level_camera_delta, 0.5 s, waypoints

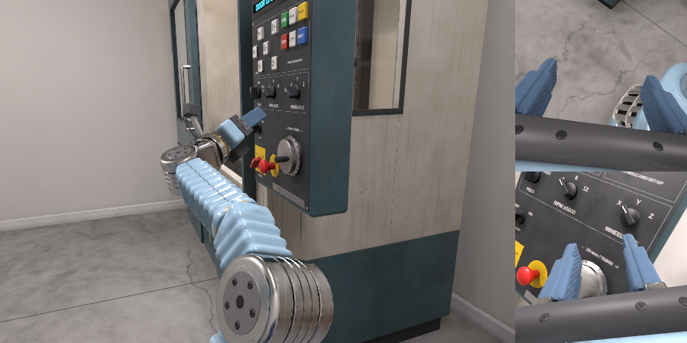R -13 61 769, 55 -32 77, 53 -59 -61, 47. L -698 262 439, 48 64 60, 78 1 -63, 94. Camera 1227, 0 22 97, 100 2 0

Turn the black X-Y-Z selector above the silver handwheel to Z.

R529463519461562500500 L500500500500500500500
